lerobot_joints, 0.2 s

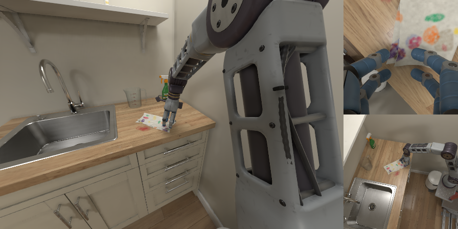R joints -1 21 99 12 57 21, 865 51 954, 5 17 -98, 90 -44 -3, 31, tips 18 -24 146, 18 24 146, -18 24 146, -18 -24 146. Torso joints 294. Base. Head -14 28. Camera 332 168 1294, 86 -22 -47, -25 -97 0
{"j1.pos": -0.9, "j2.pos": 21.4, "j3.pos": 98.6, "j4.pos": 11.7, "j5.pos": 57.4, "j6.pos": 20.7, "grip.pos": 25, "thumb_x.pos": 18.4, "thumb_y.pos": -23.6, "thumb_z.pos": 146.3, "index_x.pos": 18.4, "index_y.pos": 23.8, "index_z.pos": 146.1, "middle_x.pos": -18.4, "middle_y.pos": 24.1, "middle_z.pos": 146.1, "ring_x.pos": -18.4, "ring_y.pos": -24.2, "ring_z.pos": 146.2, "t1.pos": 293.9, "forward.pos": 0.0, "left.pos": 0.0, "turn_left.pos": 0.0, "pan.pos": -14.3, "tilt.pos": 27.9}

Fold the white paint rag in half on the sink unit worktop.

{"j1.pos": 0.1, "j2.pos": 22.6, "j3.pos": 97.2, "j4.pos": 15.9, "j5.pos": 58.9, "j6.pos": 8.9, "grip.pos": 20, "thumb_x.pos": 18.4, "thumb_y.pos": -21.4, "thumb_z.pos": 146.1, "index_x.pos": 18.4, "index_y.pos": 21.6, "index_z.pos": 146.0, "middle_x.pos": -18.4, "middle_y.pos": 21.8, "middle_z.pos": 146.0, "ring_x.pos": -18.4, "ring_y.pos": -22.0, "ring_z.pos": 146.0, "t1.pos": 293.9, "forward.pos": 0.0, "left.pos": 0.2, "turn_left.pos": 0.0, "pan.pos": -14.4, "tilt.pos": 27.9}
